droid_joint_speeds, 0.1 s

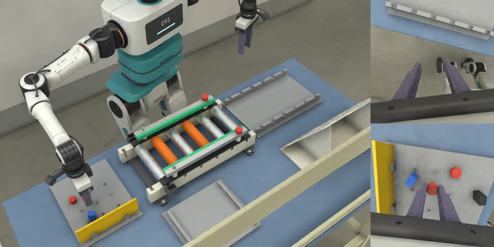R joints 86 90 -93 78 -89 83 -88, 361 -630 54, 0 0 -100, -97 23 0, 25. L joints 118 73 -105 130 -77 94 -115, 331 296 159, 0 0 -100, 16 -99 0, 52. Torso joints 381. Base. Camera 1141 -927 1248, -47 48 -74, 73 68 -2

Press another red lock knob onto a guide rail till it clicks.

[0.11, 0.01, 0.17, -0.01, -0.06, 0.28, -0.01, 0.87, 0.00, -0.01, 0.00, 0.00, 0.00, 0.00, 0.00, 0.60, 0.000, 0.000, 0.000, 0.00]
